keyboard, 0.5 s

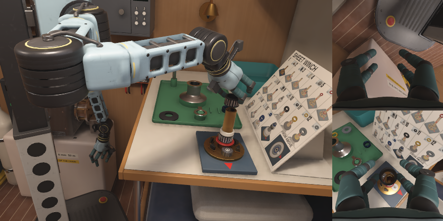R 208 268 636, 53 68 51, 69 0 -72, 51, tips 19 -33 131, 19 33 131, -19 28 133, -19 -26 133. L -320 895 1057, -18 98 -8, -60 -17 -78, 46, tips 19 31 131, 19 -31 131, -19 -31 131, -19 31 131. Base. Camera 1358, 2 47 88, 100 -5 0

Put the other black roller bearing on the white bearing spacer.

R> d1 f2 s2 x1
